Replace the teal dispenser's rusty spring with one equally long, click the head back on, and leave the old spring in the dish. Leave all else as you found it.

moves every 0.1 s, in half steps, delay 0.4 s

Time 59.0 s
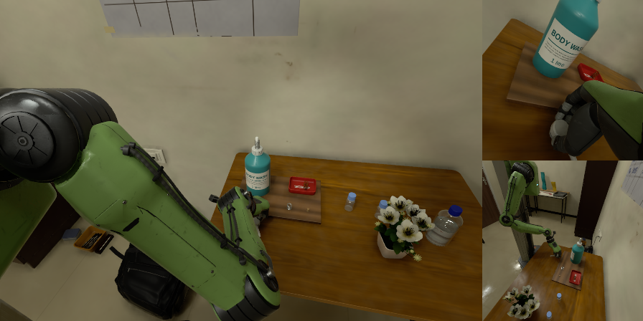C539 R501676380499600500562500578023t515527624i524565625m506566625r490540559e497605290

R502474504502510501500r500501499
R501470498500512500500
R499470494498514499500
R494466498497516501500t503519495r500501499
R488458507497520501500
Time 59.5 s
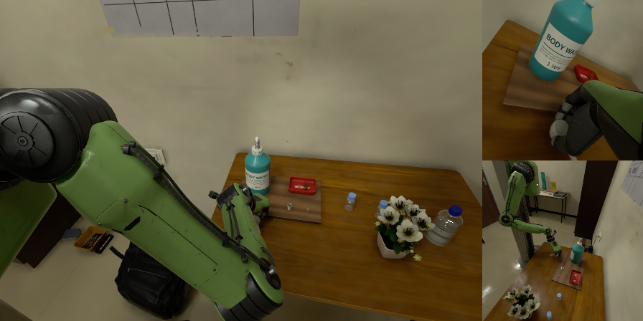C539 R502672381499600501566500575023t515527624i524565625m506566625r490542557e498604291

R485444516497526501500
R484432525497530501500t502521494i498488496
R486422529498530499500t502524493i498487496m499490497
R490416531498530499500t502526491i498485495m499489496
R491418530501526498500t503527490i497485495m500488495
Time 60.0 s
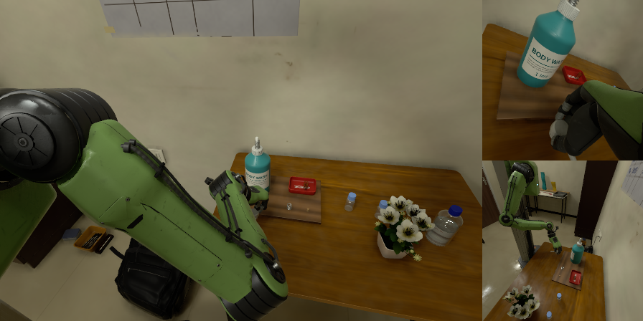C539 R500662382499600500578501562024t516527624i524565625m506566624r490543556e499604294

R492424531503520499500m500488495
R498432537504512498500
R505436541
R509436541502498494500
R514434542500494493500
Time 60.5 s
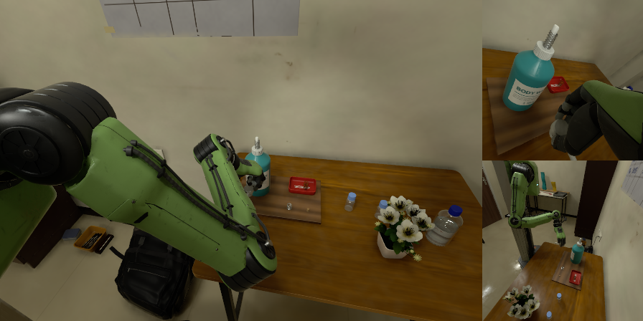C539 R497641390500600500591500541023t515527624i524565625m506566625r490543556e497607309

R512430541500490493500
R507428540500488493500
R506430542503490492500
R509436546506492494500
R511444550507496497500
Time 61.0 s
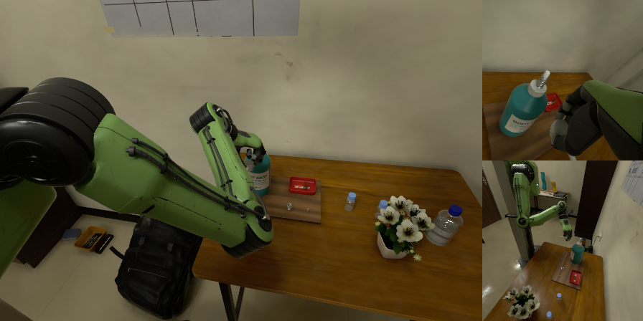C539 R500624401505600501590495543023t515528624i524565625m506566625r490543556e497605324

R512454552504500500500
R513470551501504506500
R513486546497506508500
R515500536495508508500
R511508524493508507500
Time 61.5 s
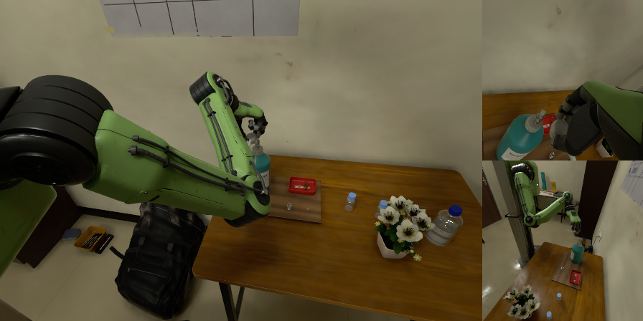C539 R502608413508600505588491547023t515528624i524565625m506566625r490543556e496600338

R507514512495506504500
R506516506498504503500
R505514503
R503510507t502526491i498484495
R503508507
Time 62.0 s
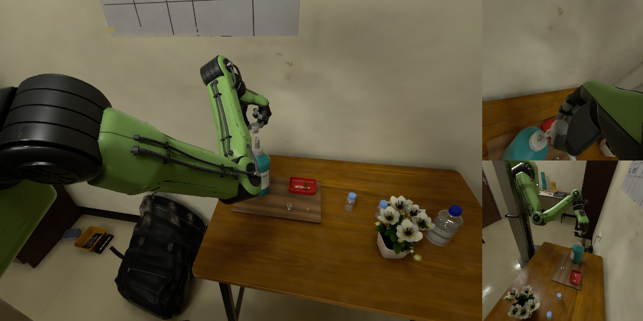C539 R505608422501600501591499542023t515528624i524565625m506566625r490543556e493598348

R503506507
hold
hold
hold
R499502497
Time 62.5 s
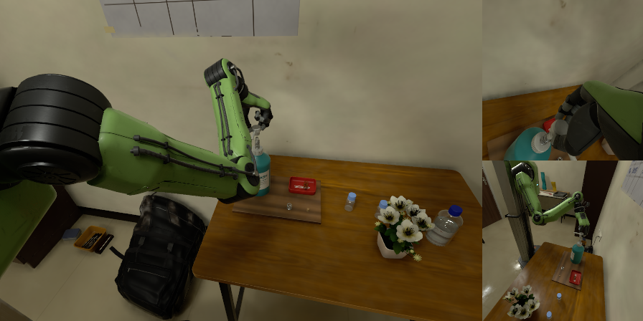C539 R506611423500600500591500542023t515527624i524565626m506566625r490543556e492598348

R499506497500502500500
R501510498
R501510498500500500500
R500508500
R500506500
R500506500
